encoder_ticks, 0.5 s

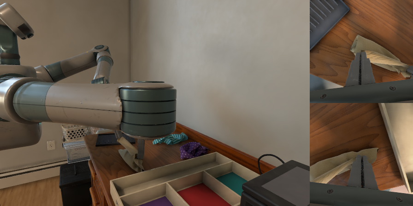R joints 95 59 -97 129 -90 78 -75, 478 -257 72, 4 13 -99, -58 -81 -13, 3. L joints 115 5 -112 126 81 -63 158, 452 -69 101, 29 -10 -95, 53 -81 25, 2. Torso joints 581. Base. Camera 158 -876 423, 52 84 -18, 85 -52 2
3129,2723,939,3514,1029,2937,1190,3,3359,2101,779,3481,2970,1329,3844,2,581,0,0,2048

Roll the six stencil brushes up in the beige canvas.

3098,2734,926,3537,1004,2920,1198,4,3310,2066,749,3530,2875,1316,3956,1,582,0,0,2048
